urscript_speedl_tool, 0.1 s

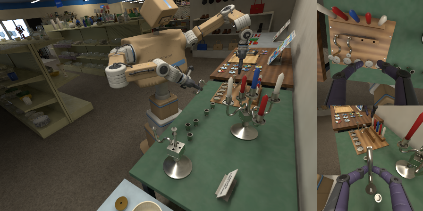R 188 420 823, 68 62 39, 50 -1 -86, 6, tips 0 -11 145, 0 11 146. L 511 425 1026, 0 100 0, -39 0 -92, 31, tips 0 24 146, 0 -24 147. Base. Camera 637, -6 53 85, 99 12 0

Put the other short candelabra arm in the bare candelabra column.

speedl(in_tool([-0.050, 0.007, -0.098, 0.13, -0.38, -0.12]), a=5) # right
rq_move(255) # right
set_thumb([0.000, 0.000, 0.000]) # right
set_index([0.000, 0.000, 0.000]) # right
speedl(in_tool([0.040, -0.089, 0.023, 0.02, 0.00, 0.22]), a=5) # left
rq_move(194) # left
set_thumb([0.000, 0.000, 0.000]) # left
set_index([0.000, 0.000, 0.000]) # left
set_base([0.000, 0.000, 0.00])
